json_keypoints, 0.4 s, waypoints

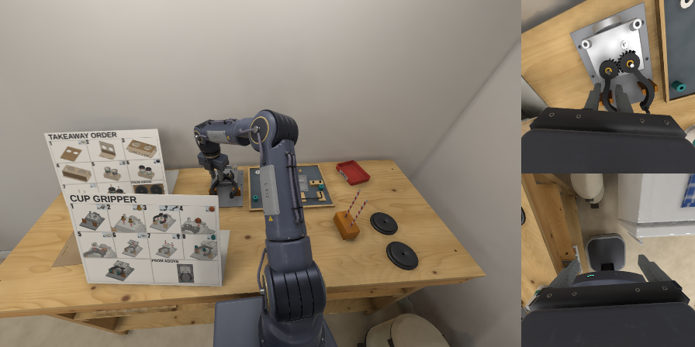R 373 -49 254, 0 0 -100, 0 -100 0, 110. L -142 685 82, 0 0 -100, 89 -46 0, 26. Base. Head 84 45. Camera -21 83 687, 7 70 -71, 99 -11 0
{"right": {"points": [373.2, -49.2, 374.0, 373.1, 15.6, 253.9, 373.1, -114.4, 254.1]}, "left": {"points": [-142.0, 685.1, 201.7, -121.4, 673.9, 81.7, -162.5, 695.4, 81.6]}, "base": [0.0, 0.0, 0.000], "head": [1.464, 0.784]}

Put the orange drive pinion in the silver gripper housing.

{"right": {"points": [373.2, -49.2, 374.0, 373.1, 15.7, 254.0, 373.1, -114.3, 254.0]}, "left": {"points": [-102.9, 706.6, 235.2, -82.5, 698.0, 115.3, -123.4, 712.3, 115.1]}}
